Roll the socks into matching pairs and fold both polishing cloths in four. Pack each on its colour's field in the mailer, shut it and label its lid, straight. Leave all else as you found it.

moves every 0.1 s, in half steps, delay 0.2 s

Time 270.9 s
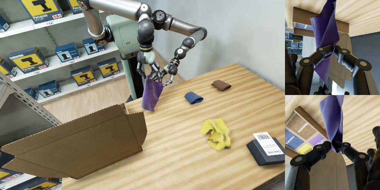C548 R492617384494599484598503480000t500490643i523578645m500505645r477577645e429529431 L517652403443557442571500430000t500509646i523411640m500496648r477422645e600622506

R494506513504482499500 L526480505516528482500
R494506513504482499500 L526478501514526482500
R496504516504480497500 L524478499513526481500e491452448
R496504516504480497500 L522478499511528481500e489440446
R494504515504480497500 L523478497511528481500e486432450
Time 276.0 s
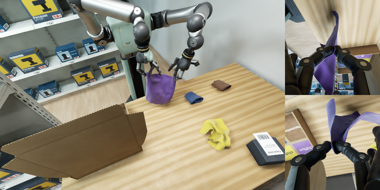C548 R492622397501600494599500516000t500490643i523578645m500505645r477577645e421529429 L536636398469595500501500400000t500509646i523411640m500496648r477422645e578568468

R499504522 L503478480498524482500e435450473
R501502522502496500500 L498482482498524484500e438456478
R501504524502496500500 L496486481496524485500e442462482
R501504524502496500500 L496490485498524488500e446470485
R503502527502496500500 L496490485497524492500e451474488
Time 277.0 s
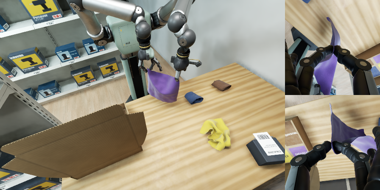C548 R494625408500600496597501524000t500490643i523578645m500505645r477577645e421529430 L536629388493600503459500409000t500509646i523411640m500496648r477422645e553549461

R503502525502496500500 L485496490496522497500
R503502525502496500500 L485494494498522498500
R505502527 L484494496498522498500
R505500525502496500500 L484496496496522497500
R505502525 L484498498498522498500
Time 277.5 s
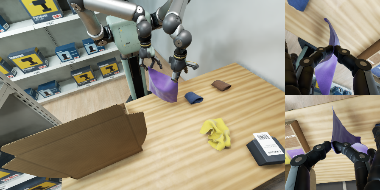C548 R495626415500600497596501528000t500490643i523578645m500505645r477577645e421529430 L533628385497600503439500421000t500509646i523411640m500496648r477422645e545547459

R505502527500496500500 L482498500498520498500
R503502527500496500500 L480498499498520500500
R503500527502496500500 L482496500498520500500
R503500527e506496503 L482496502498520498500
R503502527502498500500 L479498503498520498500
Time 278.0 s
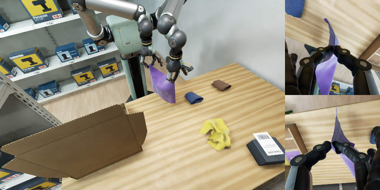C548 R496627422500600498595501531000t500490643i523578645m500505645r477577645e423529430 L528628383499600501424500435000t500509646i523411640m500496648r477422645e542546459

R503502527500496500500 L479498505498520500500
R505502527500496500500 L479498507500518500500
R505500525502498500500 L479498507500518500500
R503500525502498500500 L477498507498518500500
R503500523502496500500 L479498507498516500500e496504497
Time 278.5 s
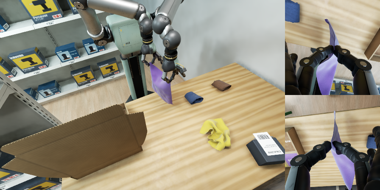C548 R498627428500600499594501534000t500490643i523578645m500505645r477577645e424528431 L523628384500600501414500450000t500509646i523411640m500496648r477422645e539544459

R503500525 L479498509500516500500
R503500523500498500500 L479500509500516500500
R502500514500498500500
L495498505
hold
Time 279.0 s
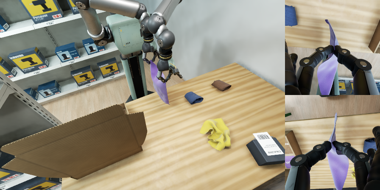C548 R498628434500600500593500536000t500490643i523578645m500505645r477577645e425528432 L518628385500600500407500463000t500509646i523411640m500496648r477422645e539543460

hold
hold
hold
R499498504
R501498504 L501498504
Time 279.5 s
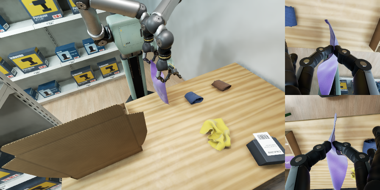C548 R499628434499600501593500536000t500490643i523578645m500505645r477577645e426528432 L517628385500600500407500463000t500509646i523411640m500496648r477422645e539543460

hold
hold
hold
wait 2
R492508499 L497506492
R486518496 L494514481
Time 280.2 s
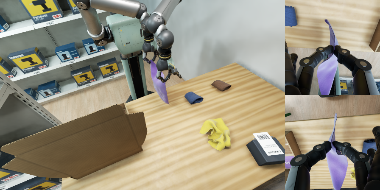C548 R499628434499600501593500536000t500490643i523578645m500505645r477577645e426528432 L518628386500600500407500463000t500509646i523411640m500496648r477422645e539543460

R483522494 L491520479
R481524493e493506489 L491522479
R479524493 L486522484
R476524495 L481522489
R474526495 L475524491
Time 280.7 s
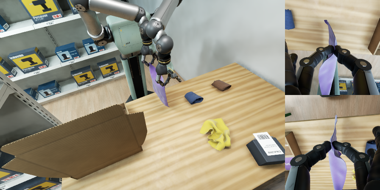C548 R495633433499600501593500536000t500490643i523578645m500505645r477577645e424530429 L516632380500600500407500463000t500509646i523411640m500496648r477422645e534548455

R473524492 L473526490
R471524488 L471530490
R469526488 L469528490
R467526490498500502500 L467528490498500502500
R467526490497500504500e495506493 L465526489497500506500
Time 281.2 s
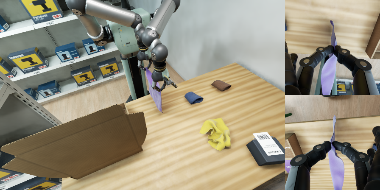C548 R489640430500600501593500536000t500490643i523578645m500505645r477577645e420532425 L510639377500600500407500463000t500509646i523411640m500496648r477422645e530552452

R465526489497500508500 L465526491497500508500
R467524490497500508500 L465524491497502508500
R467524490497500506500 L465524491497500506500
R463524487497500506500 L465524489497500506500
R461524487497500508500 L463526489497500508500
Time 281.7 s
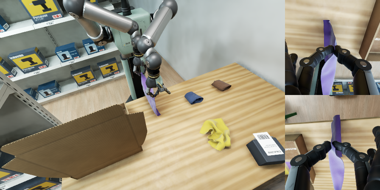C548 R479648426495600499593505536000t500490643i523578645m500505645r477577645e417535422 L499648373495600498407495464000t500509646i523411640m500496648r477422645e526560447

R465524489497500508500 L465526489495500507500
R467526490497500508500e507506495 L467528490495500507500
R469526490495500507500 L469528490497500508500
R471526490495500507500 L467528492497500508500
R471528490497500508500 L469526490495500507500
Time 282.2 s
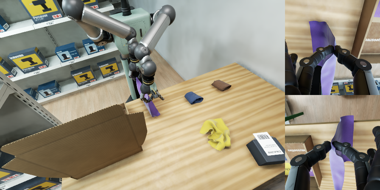C548 R469654422489599497593511536000t500490643i523578645m500505645r477577645e417536421 L490654370490599496407489464000t500509646i523411640m500496648r477422645e525565445

R471528490497500508500 L469526490495500507500
R471526490497500508500e503526478 L471528490497500508500
R473526492497500506500e494536469 L475528493497500508500
R473526492497500506500e490542466 L475528493497500508500
R475524493497500506500e494540471 L475526493497500506500
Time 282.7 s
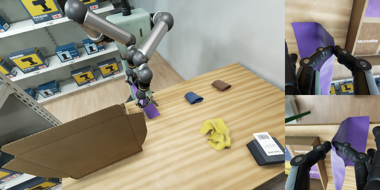C548 R461662419482598494591519536000t500490643i523578645m500505645r477577645e419540417 L481662366483598493408482464000t500508646i523411640m500496648r477422645e522572442

R477522493497500506500e497532477 L474524495497500506500
R476522495497500506500 L479520493497500506500
R478522495497500506500e502528482 L483520494497500506500
R482518496497500506500e498532482 L484518496497500506500
R486518496497500504500e498530484 L486516498497500504500
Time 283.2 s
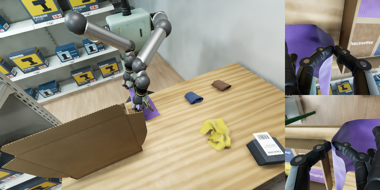C548 R453670416477597492590525535000t500490643i523578645m500506645r477577645e417551410 L473670363477597491410475465000t500508645i523411640m500496648r477422645e519580440

R492510499e499518490 L492508499
L498500502498500502500
hold
hold
R502498502500500502500
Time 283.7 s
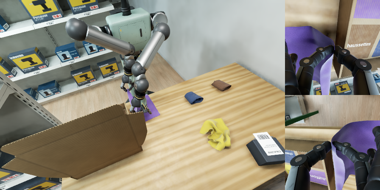C548 R450673415475596491590527535000t500490643i523578645m500506645r477577645e416554407 L471674362474596490410473465000t500508645i523411640m500496648r477422645e518583440

hold
L504498503
hold
hold
hold
